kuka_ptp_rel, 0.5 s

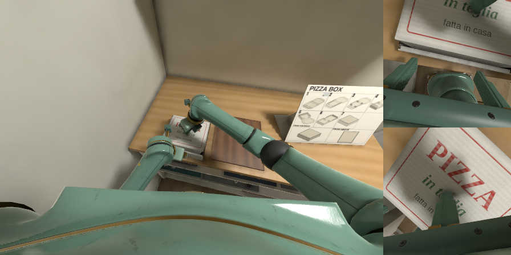R joints 44 5 -60 80 75 -100 47, 433 44 962, 5 27 -96, 66 -73 -17, 0. L joints -4 8 -34 124 33 -117 61, 323 94 959, 37 -6 -93, -20 -98 -2, 100. Torso joints 488. Base. Camera 96 4 1513, 55 3 -83, 5 -100 0

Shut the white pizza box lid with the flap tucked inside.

R: PTP_REL {A1 -0.22, A2 -0.01, A3 -0.07, A4 -0.14, A5 -0.32, A6 0.36, A7 -0.24}
L: PTP_REL {A1 -1.25, A2 0.01, A3 0.17, A4 1.97, A5 0.12, A6 -1.32, A7 0.22}
